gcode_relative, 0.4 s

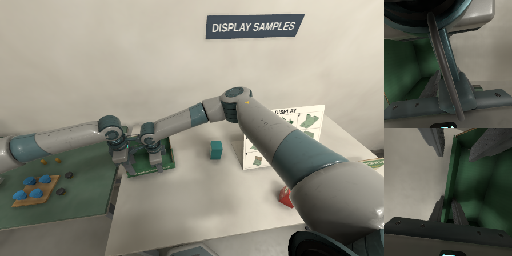R 542 70 17, 1 0 -100, 100 5 1, 26. L 534 189 75, 0 0 -100, -100 -5 0, 48. Base. Head -11 45. Camera 136 -14 683, 69 -14 -71, -20 -98 0

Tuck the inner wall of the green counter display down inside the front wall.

T1 G91 G1 X0.0 Y0.0 Z0.0 A0.0 B0.0 C0.0 S17.0
T2 G91 G1 X-0.5 Y0.4 Z-11.6
